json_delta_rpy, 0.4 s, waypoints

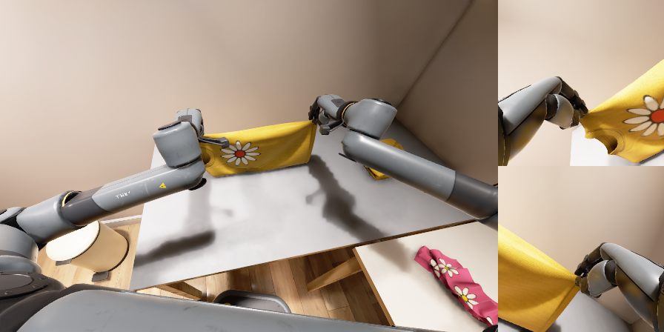R 651 -155 1021, 39 12 -91, 88 26 41, 0, tips 18 45 120, 25 60 125, 6 59 125, -13 52 121. L 543 205 1022, 39 11 -91, -87 -27 -41, 0, tips 14 -51 119, 24 -51 123, 6 -56 124, -13 -50 121. Base. Camera 125 8 1408, 62 7 -78, 11 -99 0

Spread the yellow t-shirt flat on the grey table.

{"right": {"position": {"x": -0.1, "y": 0.3, "z": 0.1}, "rotation": {"roll": -0.1, "pitch": 0.1, "yaw": 0.0}, "thumb": {"thumb_x": 4.2, "thumb_y": 26.4, "thumb_z": -14.9}, "index": {"index_x": -2.0, "index_y": -23.1, "index_z": -10.3}, "middle": {"middle_x": 0.0, "middle_y": -11.5, "middle_z": -5.7}, "ring": {"ring_x": -0.1, "ring_y": -0.1, "ring_z": 0.0}}, "left": {"position": {"x": 0.8, "y": 0.1, "z": -0.1}, "rotation": {"roll": 0.0, "pitch": 0.1, "yaw": 0.0}, "thumb": {"thumb_x": 7.4, "thumb_y": -22.0, "thumb_z": -13.6}, "index": {"index_x": -1.5, "index_y": 16.0, "index_z": -8.6}, "middle": {"middle_x": 0.0, "middle_y": 10.1, "middle_z": -5.5}, "ring": {"ring_x": -0.2, "ring_y": -0.7, "ring_z": 0.0}}}
